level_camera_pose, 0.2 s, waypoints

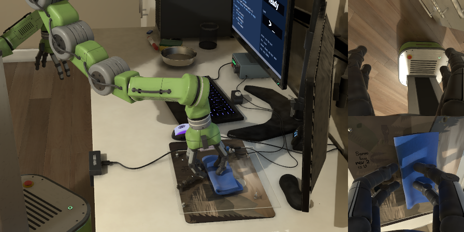R 118 833 1158, 23 97 1, 97 -23 8, 24, tips 18 -20 147, 18 20 146, -18 20 146, -18 -20 146. L -491 911 1947, 0 100 0, 81 0 -59, 126, tips 18 74 147, 18 -74 147, -18 -74 147, -18 74 147. Camera 1605, 1 50 87, 100 -2 0
R529708539523597501597477508024t500500500i500500500m500500500r500500500 L377728737500600500581500441126t500500500i500500500m500500500r500500500

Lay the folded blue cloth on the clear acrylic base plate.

R529709539t500500499r500501500
